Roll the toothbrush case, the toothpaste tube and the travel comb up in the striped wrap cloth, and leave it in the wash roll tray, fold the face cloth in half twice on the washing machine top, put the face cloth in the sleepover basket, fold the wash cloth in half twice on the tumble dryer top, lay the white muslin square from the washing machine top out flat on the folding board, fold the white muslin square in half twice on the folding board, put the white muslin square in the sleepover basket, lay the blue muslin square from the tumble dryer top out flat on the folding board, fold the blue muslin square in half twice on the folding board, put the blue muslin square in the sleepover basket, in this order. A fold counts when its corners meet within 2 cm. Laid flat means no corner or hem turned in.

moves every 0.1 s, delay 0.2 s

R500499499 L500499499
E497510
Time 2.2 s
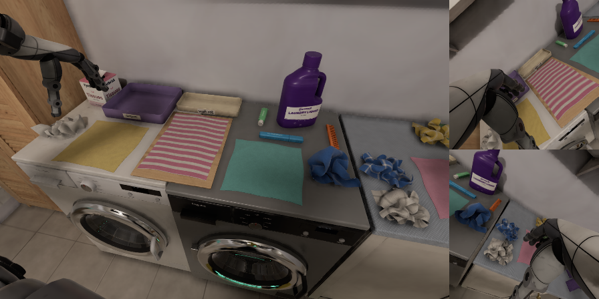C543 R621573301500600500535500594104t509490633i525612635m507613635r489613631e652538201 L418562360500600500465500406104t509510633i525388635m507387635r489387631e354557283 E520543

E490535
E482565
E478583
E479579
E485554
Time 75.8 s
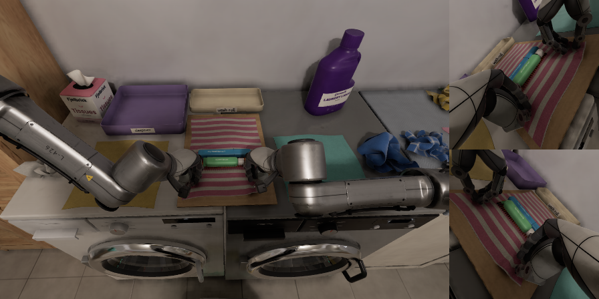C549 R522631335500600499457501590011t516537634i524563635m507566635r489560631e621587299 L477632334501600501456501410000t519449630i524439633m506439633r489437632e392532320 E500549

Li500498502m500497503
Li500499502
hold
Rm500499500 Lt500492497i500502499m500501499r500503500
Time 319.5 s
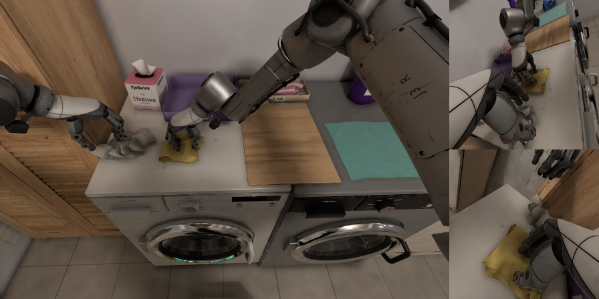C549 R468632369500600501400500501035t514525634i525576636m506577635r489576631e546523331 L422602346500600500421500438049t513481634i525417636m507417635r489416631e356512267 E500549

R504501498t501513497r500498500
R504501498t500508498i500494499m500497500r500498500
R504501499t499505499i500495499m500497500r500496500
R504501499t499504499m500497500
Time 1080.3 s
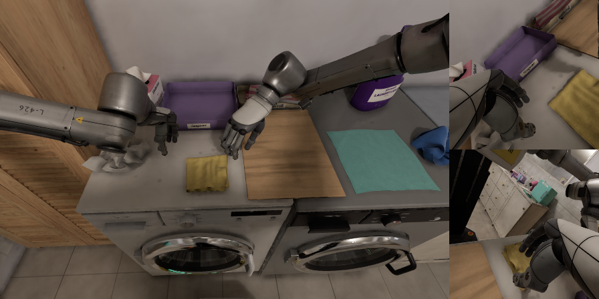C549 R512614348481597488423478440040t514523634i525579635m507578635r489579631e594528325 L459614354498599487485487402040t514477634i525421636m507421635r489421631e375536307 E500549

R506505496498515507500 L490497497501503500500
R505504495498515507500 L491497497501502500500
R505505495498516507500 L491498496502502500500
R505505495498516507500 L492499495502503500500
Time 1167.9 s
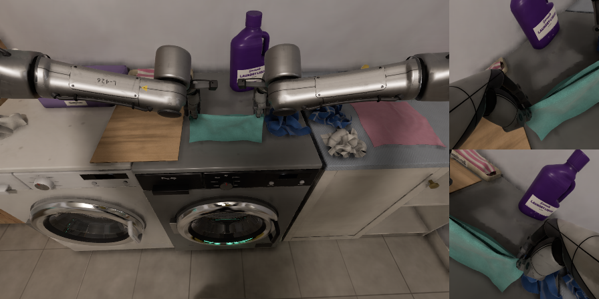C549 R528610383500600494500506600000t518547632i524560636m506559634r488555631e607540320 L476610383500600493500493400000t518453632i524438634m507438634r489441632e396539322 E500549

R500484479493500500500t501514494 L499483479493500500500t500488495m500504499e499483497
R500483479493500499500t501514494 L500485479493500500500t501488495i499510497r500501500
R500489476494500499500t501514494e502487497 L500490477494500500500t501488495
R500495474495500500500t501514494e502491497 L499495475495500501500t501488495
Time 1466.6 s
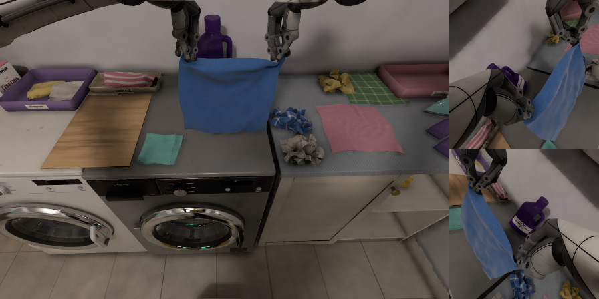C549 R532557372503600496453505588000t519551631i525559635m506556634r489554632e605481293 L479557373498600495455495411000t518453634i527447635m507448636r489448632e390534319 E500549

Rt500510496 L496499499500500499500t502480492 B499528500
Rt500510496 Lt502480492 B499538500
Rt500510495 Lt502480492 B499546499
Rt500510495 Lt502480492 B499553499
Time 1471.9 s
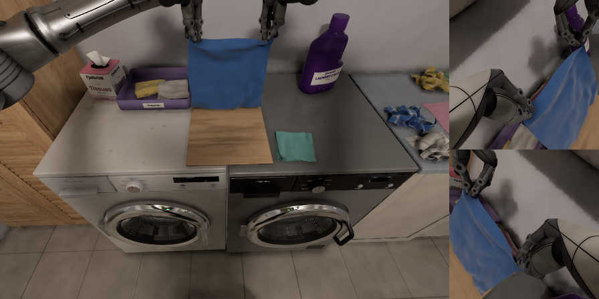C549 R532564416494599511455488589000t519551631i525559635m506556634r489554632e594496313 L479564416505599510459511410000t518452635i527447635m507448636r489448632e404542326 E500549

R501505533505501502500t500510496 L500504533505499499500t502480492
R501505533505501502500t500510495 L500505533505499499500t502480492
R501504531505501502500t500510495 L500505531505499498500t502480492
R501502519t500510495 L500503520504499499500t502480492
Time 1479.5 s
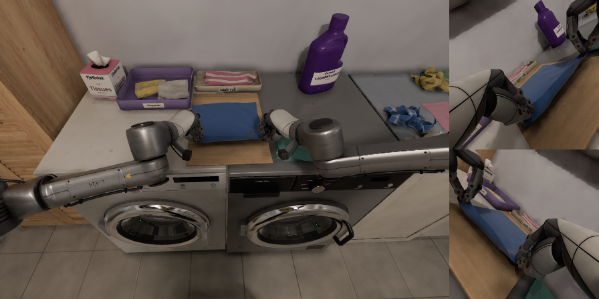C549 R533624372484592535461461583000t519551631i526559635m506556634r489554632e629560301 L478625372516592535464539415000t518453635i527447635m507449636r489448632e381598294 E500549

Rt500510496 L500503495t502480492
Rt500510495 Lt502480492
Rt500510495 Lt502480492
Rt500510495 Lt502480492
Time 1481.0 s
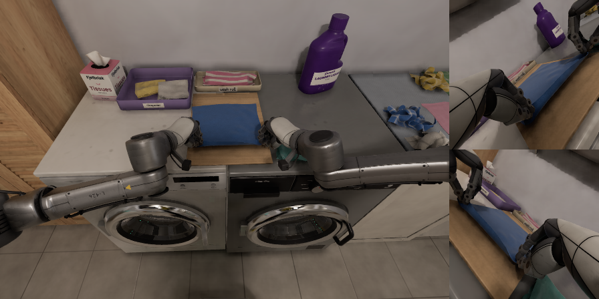C549 R533627369483591537462459583000t519551631i526559635m506556634r489554632e630565299 L477627369516591538464541416000t518452635i527447635m507449636r489448632e381603290 E500549

R501500497502508500500t500510496 L499501497501492500500t502480492
R502500497502508500500t500510496 L499501497502492500500t502480492
R501501497501508500500t500510496 L499500497502492500500t502480492
R501501496502508500500t500510496 L499500497502492500500t502480492
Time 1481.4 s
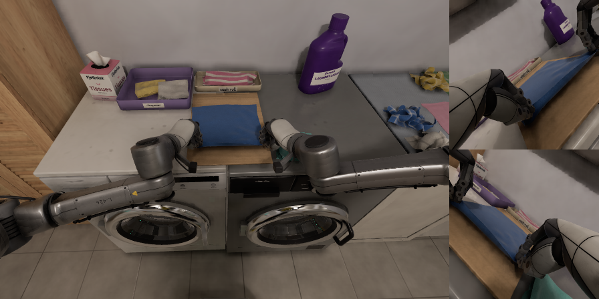C549 R534627368486590540471457586000t519551631i526560635m506556634r489554632e629568300 L477628368512591540473542413000t518452635i527447635m507449636r489448632e384607289 E500549

R502501496502508499500t500509496 L499501496502492500500t502480492e510509499
R501501496502508500500t500509496i497489496 L498502496502492500500t502480492e510509499
R501502496503508500500t500509496r500499500 L498502496503492500500t502480492e511510498
R502502496503508500500t500509496 L498502496503492500500t502480492
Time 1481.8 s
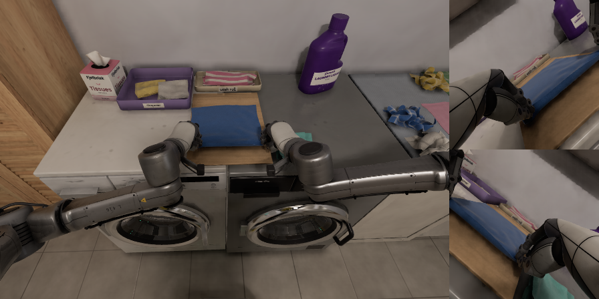C549 R534628367491589544481455587000t519552631i526560635m506556634r489554632e627572301 L477628368508589544484545412000t518452635i528447635m507449636r489448632e389612288 E500549

R501501497502507499500t500509496 L498501496502492500500t502480492
R501500498t500509496 Lt502480492
Rt500509496 Lt502480492
Rt500509496 Lt502480491
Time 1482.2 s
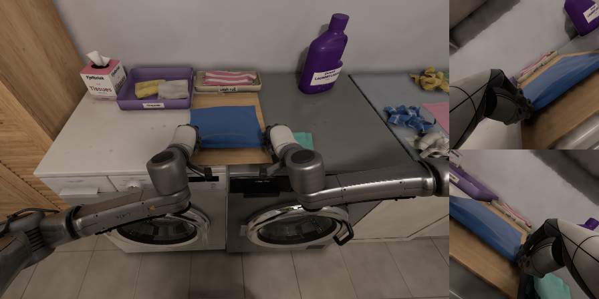C549 R535629366495588547490452587000t519552631i525561635m506556634r489553632e624577302 L476629366504588548494548412000t518452635i528447635m507448636r489448632e393616287 E500549

Rt500509496 Lt502480491
R502500499t500509496 Lt502480491
R502500497501500500500t500509496 L498499497t502480492
R502500495t500509496 L498499495t502480492
R501499494t500509496 L498499493t502480492
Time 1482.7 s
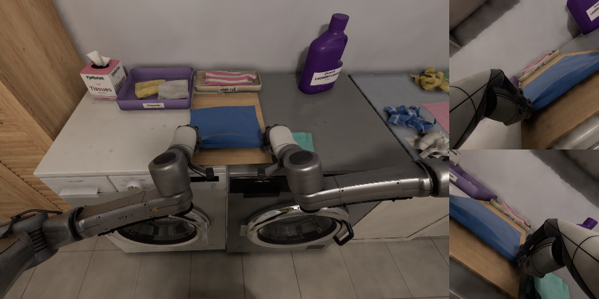C549 R535629366496588548491452587000t519552631i525561635m506556634r489553632e623577302 L476629366503588548495548412000t518452634i528447635m507448636r489448632e394617287 E500549

R501499494500501499500t500509496 L498499493t502480492
R501500495t500509496e500499501 L498499494t502480492
R501500495t500509496e500498501 L498499495t502480491
R501500495t500509496e501499500 L498498495501500501500t502480491
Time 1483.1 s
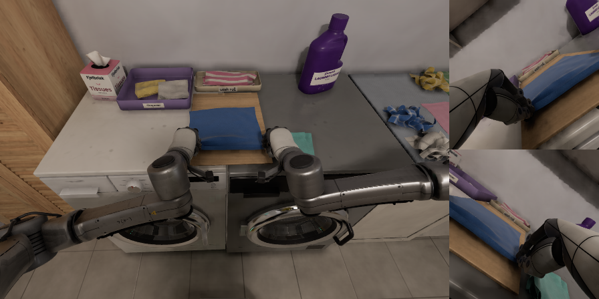C549 R534629364496587548491451587000t519552631i525561635m506556634r489553632e624578301 L476629364503588548495548412000t518452635i528447635m507448636r489448632e393618286 E500549

R502500495t500509496e501500499 L498498495t502481491
Rt500509496 L498499496t502480492
Rt500509496 Lt502480492
Rt500509496 Lt502480492
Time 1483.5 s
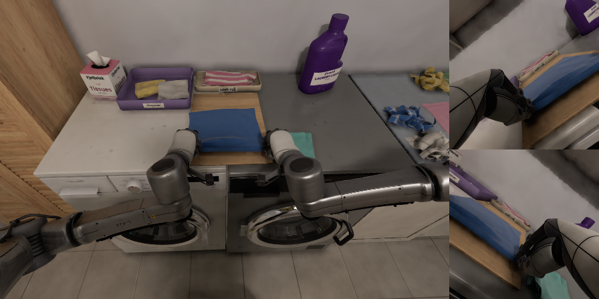C549 R534629362496587548492452587000t519552631i525561635m506556634r489553632e624578301 L476628362503587548495549413000t518452634i528447635m507448636r489448632e393618285 E500549

Rt500509496 Lt502480492
R501499499t500509496 Lt502481492
R500498499t500509496 L499499498499499500500t502481492
R499498499500500500500t500509496 L500499497t502481492
R498498499t500509496 L501500497t502480492
R498498498t500509496 Lt502480492
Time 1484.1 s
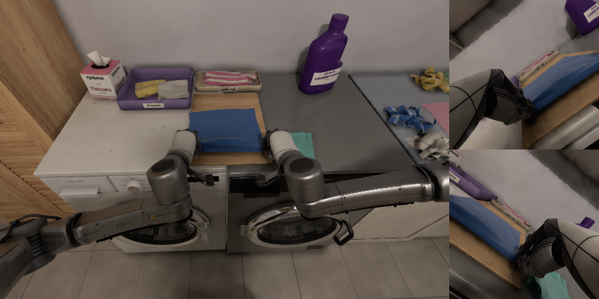C549 R534629362496588548492452587000t519552631i525561635m506556634r489553632e624579301 L476629362503588548495548412000t518452634i528447635m507448636r489448632e393618284 E500549

Rt500509496 L500500498t502481492
Rt500509496 Lt502480491
Rt500509496 Lt502480491
Rt500509496 Lt502480492
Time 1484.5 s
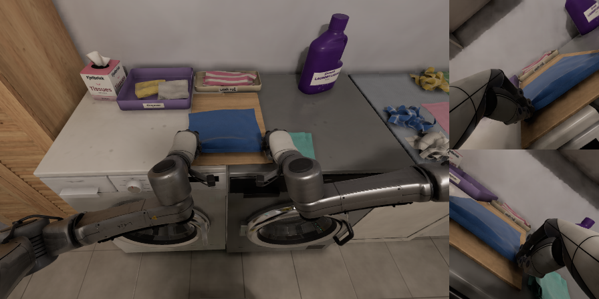C549 R534629361496588548492452587000t519552631i525561635m506556634r489553632e623579301 L477629361502588548496548412000t518452635i528447635m507448636r489448632e394619284 E500549

Rt500509496 Lt502481492m499506497
R500499500t499503498i499492497m501499499r500503500 L499499500t501489495i496507497m499502498r500497500
R500498500499500500500t498493502i500498499m501503501r500507500 L500498500499500500500t500496498i497503499m500500499r500498500
R500498500t498487503i500502500m501507501r500508500 L500498500t499505500i498496500m500494500r500494500
Rt498487503i499501500m500506501r500506500 L500498500t499503501i498499500m500496500r500497500
R500498500t498487502i500504500m500507500r500506500 L500498500t499507500i498497498m500492500r500495500
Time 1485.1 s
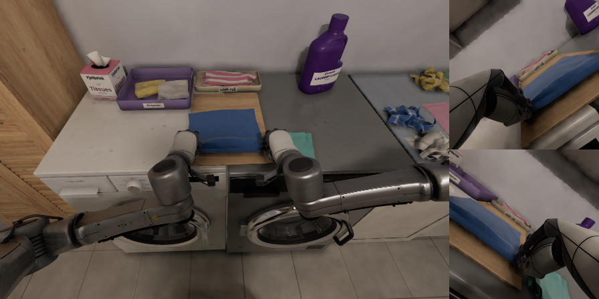C549 R533629362496588548492452587000t519550631i525560635m506557634r489556632e623579301 L477629361503588547495547412000t518452634i527445636m506448635r489446632e394619285 E500549

R499498500499500500500t499495501i500502500m500502500r500503500 L500497500499500500500t500502500i500497500m500497500r500499500
Rt499497500i500505500m500504500r500505500 Lt500503499i500494500m500495500r500496500
R499498499i500503500r500503500 L500498500t499505500i500492500m500495500r500494500
Lt499507500i500491500m500493500r500492500
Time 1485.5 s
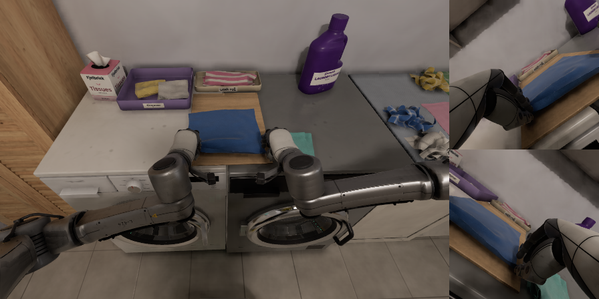C549 R534628362496588547492453588013t516535635i525563635m507565635r489564631e623578302 L477628361502589546495546411000t517458634i525444635m506441635r489442631e395618285 E500549

Lr500494500
hold
hold
hold
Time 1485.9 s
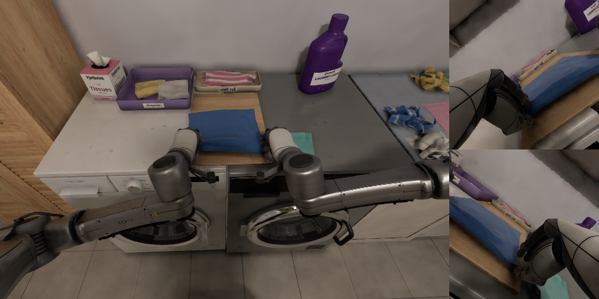C549 R534628362496588547492453588016t516535634i525566635m507567635r489567632e623578302 L477628362502589546495546411014t516464634i525434635m506434635r489434631e395618286 E500549

hold
R500499500
hold
hold
R499500499
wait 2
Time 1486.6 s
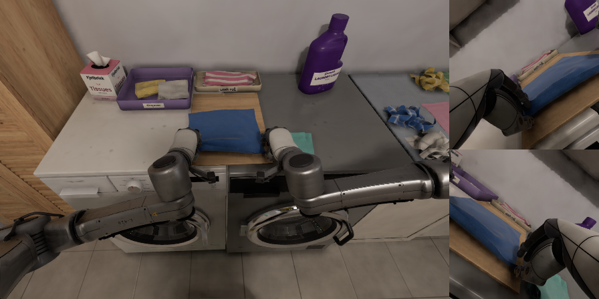C549 R534628362496588546492453588016t516535634i525566635m507567635r489567632e623578302 L477628362502589546495546411016t516465634i525433636m506433635r489433631e395618286 E500549

R499497497495500499500t500499500i500501500r500501500 L499493500495500500500
R498496496490500498500t500498500i500502500m500502500r500502500 L499488501490500501500t500501500i500499500m500499500r500499500e503488519
R497496496488500498500t499495500i500505500m500505500r500505500 L500487503488500501500t499505500i500495500m500495500r500495500
R496496497487500499500t500498500i500502500m500502500r500502500e496481511 L500490505487500501500t500501500i500499500m500499500r500499500
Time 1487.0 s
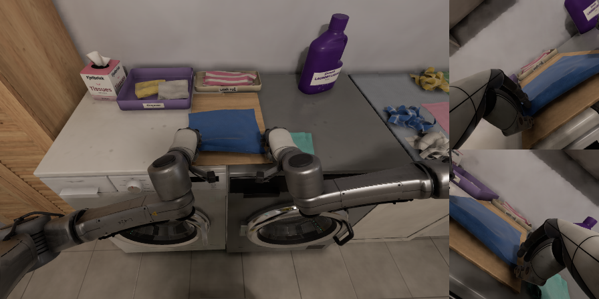C549 R533628362496590544492456589016t516535634i525567635m507567635r489567632e623577302 L477627362502590544495544410016t516465634i525433636m506433635r489433631e395618287 E500549

R495496499487501499500t499496500i500504500m500503500r500504500 L501493507487500500500t499503500i500497500m500497500r500497500
R494497500488501499500t500498500i500502500r500501500 L501495508488499500500t500501500i500499500m500499500r500499500
R494498500488501499500t499495500i500505500m500505500r500505500 L502496509488499501500t499505500i500495500m500495500r500495500
R494497500488501499500t500499500i500501500m500502500r500501500 L502497509488499501500t500501500i500499500m500499500r500499500
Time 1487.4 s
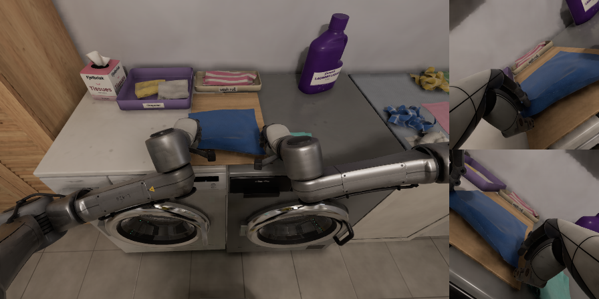C549 R532627360498596527491473596024t515531634i525570635m507570635r489571632e622570306 L477624363502596526495526404021t515468634i525431636m506430635r489430631e397612295 E500549

R495498501488501499500t499496500i500504500m500504500r500504500 L502499508488499500500t499504500i500497500m500497500r500497500
R495499501488501499500t500499500i500501500m500501500r500501500 L501503506488499500500t500501500i500499500m500499500r500499500
R495499501488501499500t499495500i500505500m500504500r500505500e490485511 L502506504488499500500t499504500i500496500m500496500r500496500
R495499502488501499500t500498500i500501500m500501500r500501500 L502506504489498500500t500501500i500499500m500499500r500499500
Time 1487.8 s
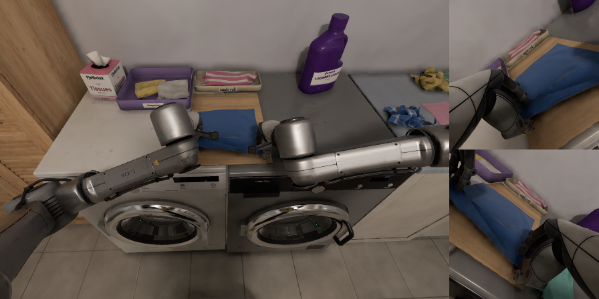C549 R530627360499600509492491599031t515527634i525574635m507575635r489575632e618565310 L478623367501600509496509400028t515471634i525428635m506427635r489427631e402609302 E500549

R495500502488502499500t499496500i500504500m500504500r500504500 L502507505489498501500t499504500i500496500m500497500r500496500
R495500501489502499500t499494500i500506500m500506500r500506500 L503507505489499501500t499506500i500494500m500494500r500494500
R497499500493501499500m500506500 L501504502493499500500t499508500i500492500m500492500r500492500
L500500500
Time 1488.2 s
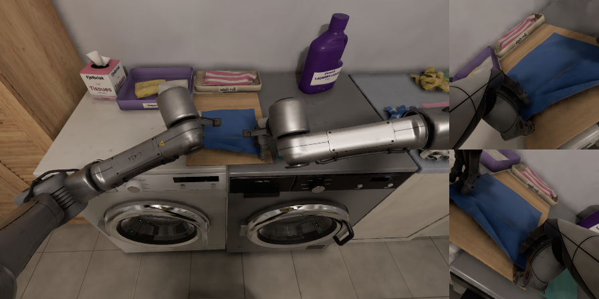C549 R528628360501600492494509599038t514524634i525578635m507578635r489578632e614560315 L479627368500600491499491400034t514474634i525424635m507424635r489424632e407607306 E500549

L500499499500500500500m500496501
L500499499m500498500
Lm500499500
Lm500501500
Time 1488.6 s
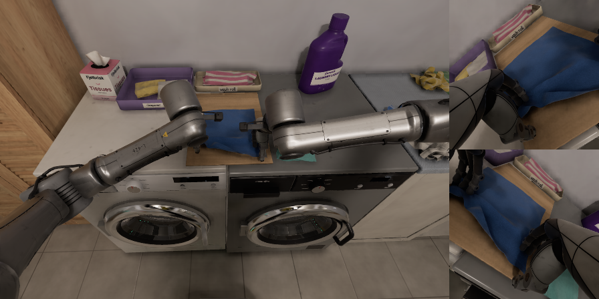C549 R527628360501599485495515599049t513518634i525583635m507584635r489584632e613558316 L479628369500599485499485401049t513482634i525417636m507416635r488416632e408606307 E500549

Lm500501500
L500499498
L500499496499500500500
L501499494
L501499494499500500500
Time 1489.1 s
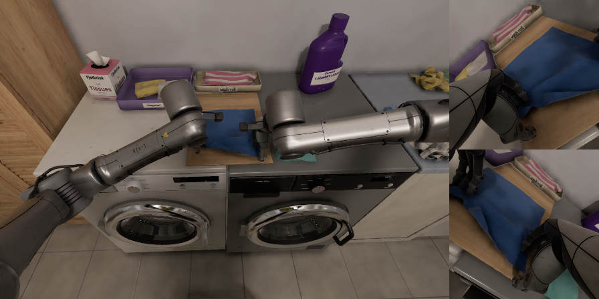C549 R527628360501599485495515599049t513518634i525583635m507584635r489584632e613558316 L479628368500599484499484401049t513482634i525417636m507416635r488416632e408606307 E500549

L500500493499500500500e499498501
L500500493
L499499493499500500500
L500499493
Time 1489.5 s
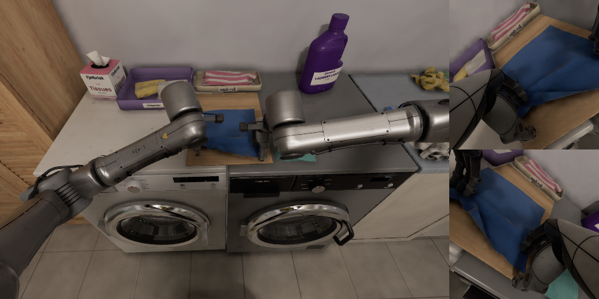C549 R527628360501599485495515599049t513518634i525583635m507584635r489584632e613558316 L479628366500599483499483401049t513482634i525417636m507416635r488416632e408606307 E500549

L500499493
L500499493
L499499493
L499500493499500500500
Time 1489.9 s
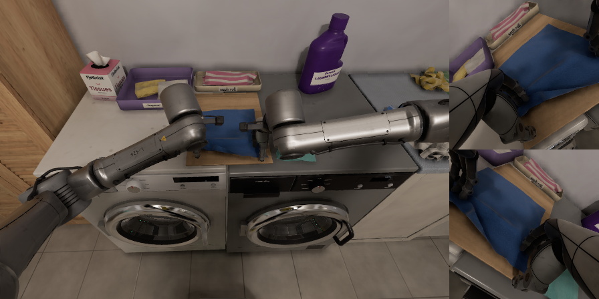C549 R527628360501599485495515599049t513518634i525583635m507584635r489584632e613558316 L480628363500598482499482402049t513482634i525417636m507416635r488416632e408607306 E500549

L500500493
L500499494
L500499494
L500499493499500500500
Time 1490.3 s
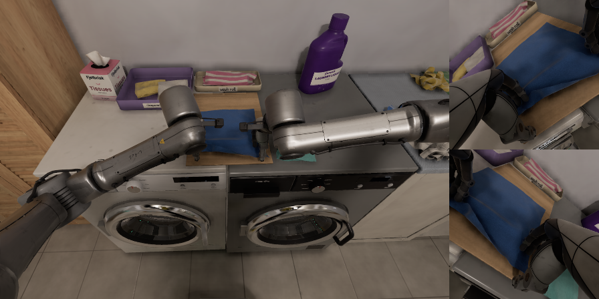C549 R527628360501599485495515599049t513518634i525583635m507584635r489584632e613558316 L480628361500598481499481402049t513482634i525417636m507416635r488416632e407607305 E500549

L500499493
L500498493e497496502
L500498493e495494503
Le497495502
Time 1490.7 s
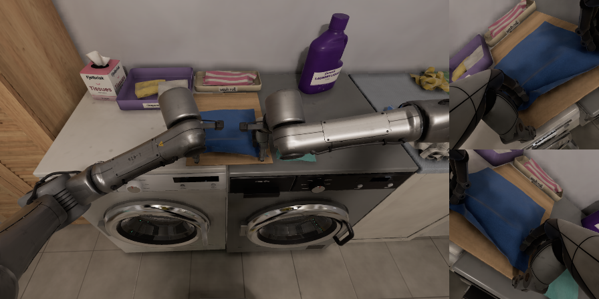C549 R527628360501599485495515599049t513518634i525583635m507584635r489584632e613558316 L480628358500598480499480402049t513482634i525417636m507416635r488416632e407608305 E500549

hold
hold
hold
hold
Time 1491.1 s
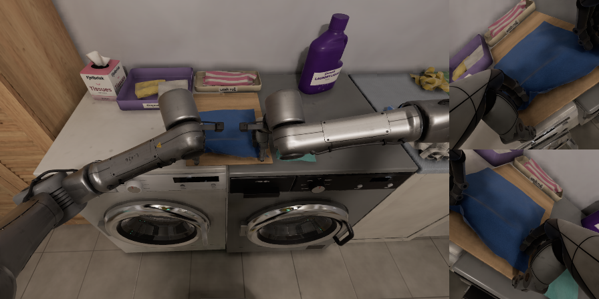C549 R527628360501599485495515599049t513518634i525583635m507584635r489584632e613558316 L480628357500598480499480402049t513482634i525417636m507416635r488416632e406607305 E500549

hold
L500499497
L500500495e497497501
L499500493e495495502
L499500493499500500500e495495502
L499500493e496496501
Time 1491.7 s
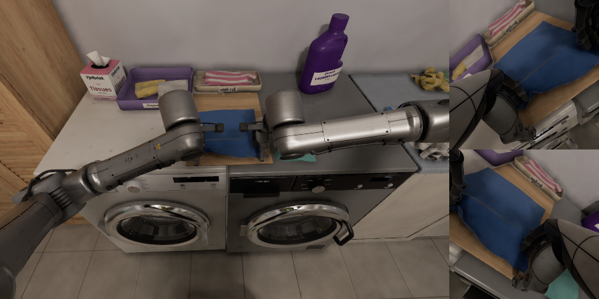C549 R527628360501599485495515599049t513518634i525583635m507584635r489584632e613558316 L480628356500598481499481402049t513482634i525417636m507416635r488416632e405606305 E500549

L499500493e496496501
L499500493e495496501
L499500493e496495501
L499500494e496495501
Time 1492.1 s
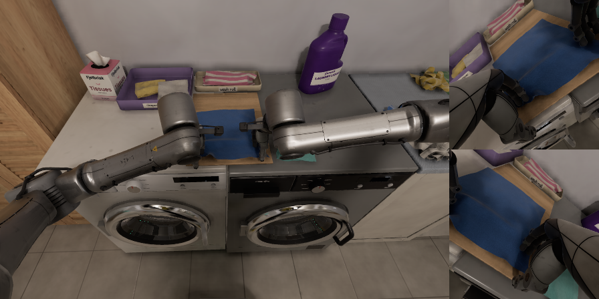C549 R527628360501599485495515599049t513518634i525583635m507584635r489584632e613558316 L479628354500598480499480402049t513482634i525417636m507416635r488416632e403604305 E500549

L499500494e496495501
L500500493e496495502
L500499493e496495502
L500499493e496495501
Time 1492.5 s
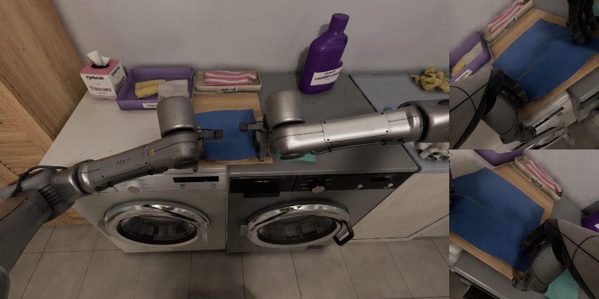C549 R527628360501599485495515599049t513518634i525583635m507584635r489584632e613558316 L479629351500598480499480402049t513482634i525417636m507416635r488416632e401603306 E500549

L500499493e496495501
L500500493e496495501
L500500493e497496502
L500500494e497495502
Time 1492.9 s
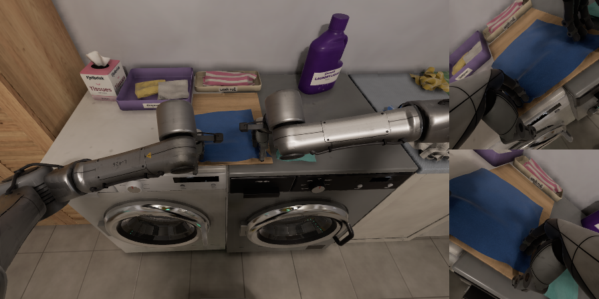C549 R527628360501599485495515599049t513518634i525583635m507584635r489584632e613558316 L479629349500598480499480402049t513482634i525417636m507416635r488416632e399601306 E500549

L500500493e497495502
L499499493e497496501
L499499493e499499500
L500499493
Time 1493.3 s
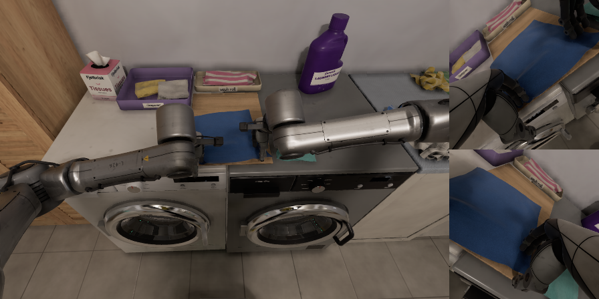C549 R527627360501599485495515599049t513518634i525583635m507584635r489584632e613558316 L479629346500598480499480402049t513482634i525417636m507416635r488416632e397599307 E500549

L500500493
L500500493
L500500493
L500500494
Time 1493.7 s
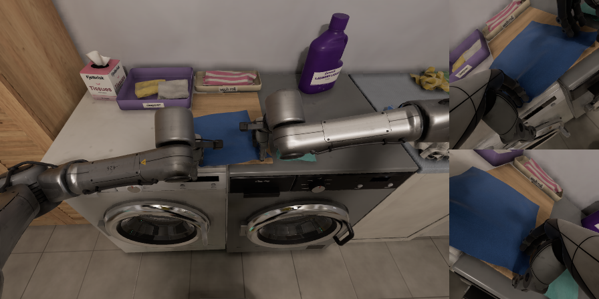C549 R527627360501599485495515599049t513518634i525583635m507584635r489584632e613558316 L479629344500598480499480402049t513482634i525417636m507416635r488416632e396599306 E500549

hold
hold
R499498500 L500497499500499500500
R498493506 L500488498503499500500e497487507
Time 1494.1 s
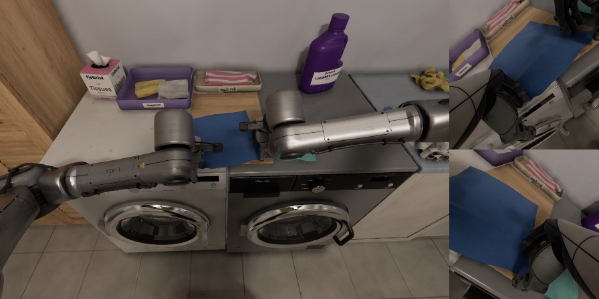C549 R527627360501599485495515599049t513518634i525583635m507584635r489584632e613558316 L479629342500598480499480402049t513482634i525417636m507416635r488416632e396599306 E500549

R497487512501500500500 L499479498505499500500e493477511
R495485515502500500500 L494479504506500500500e491478508
R493487516502500500500 L489485511505500500500
R491490517502500501500 L486488515504500500500
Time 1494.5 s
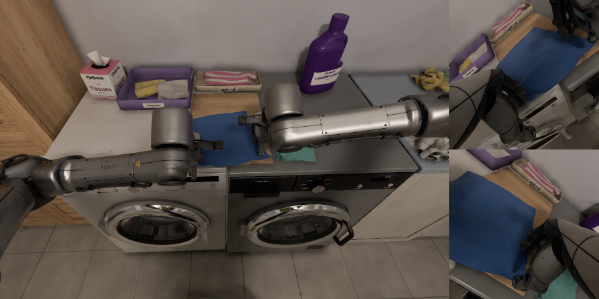C549 R526624364501599486495514599049t513518634i525583635m507584635r489584632e612556317 L479624342500599484500484401049t513482634i525417636m507416635r488416632e395595308 E500549

R489491517502500500500 L485489517505500500500
R489492517502500500500 L484490518505500500500
R490493516502500500500 L485491516505500500500
R493495510 L490494509
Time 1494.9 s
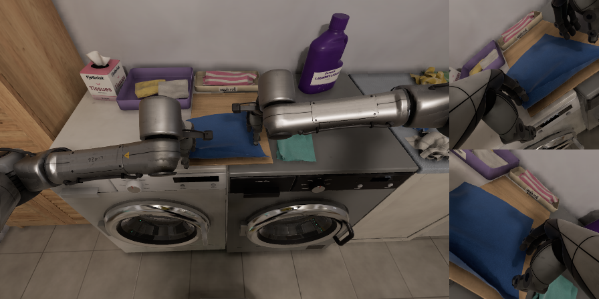C549 R522620372501599488495512599049t513518634i525583635m507584635r489584632e607555320 L473619349500600491500491400049t513482634i525417636m507416635r488416632e390590308 E500549

hold
hold
hold
hold
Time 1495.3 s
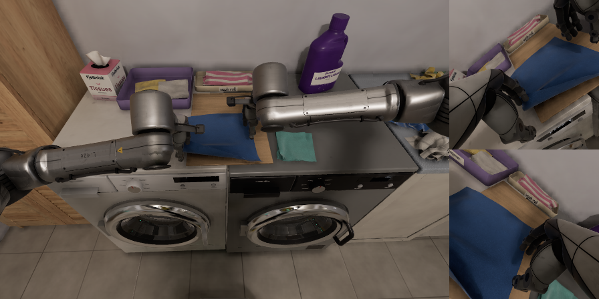C549 R520619376501599490495511599049t513518634i525583635m507584635r489584632e604554322 L470617353500600494500494400049t513482634i525417636m507416635r488416632e387588306 E500549

hold
hold
L501500499
hold
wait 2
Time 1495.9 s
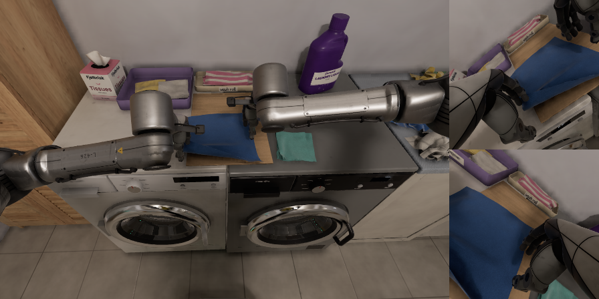C549 R520619375501599490495510599049t513518634i525583635m507584635r489584632e604554322 L470617353500600495500495400049t513482634i525417636m507416635r488416632e387588306 E500549

R495501509500499500500t500501500i500499500m500499500r500499500e491498505 L499500501499502500500
R490502518500498500500t500502500m500498500r500498500 L499501502499504500500
R486502522500498500500t500505500m500499500 L499502503498505499500
R487502522500498500500t501509499i500497500m500499500r500498500 L499502503498505499500
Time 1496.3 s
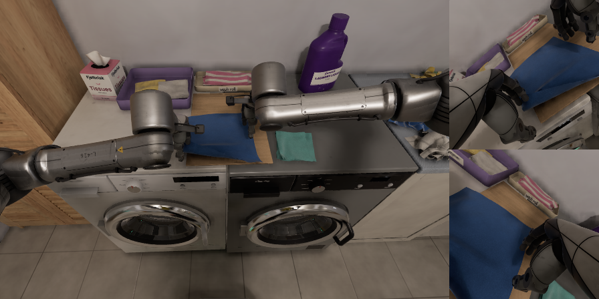C549 R519619378501599489494511599048t513519634i525583635m507583635r489584632e603554323 L470617354500600494498494400049t513482634i525417636m507416635r488416632e386587307 E500549

R487502522500498501500t500501500i500498500m500498500 L499501503498504500500
R488502521500498501500t500503499i500498500r500498500 L499502502498504500500
R488503521t499497500i500499500m500498500 L500503502498505500500
R487504521500498500500t500499500r500498500 L501504503498505500500
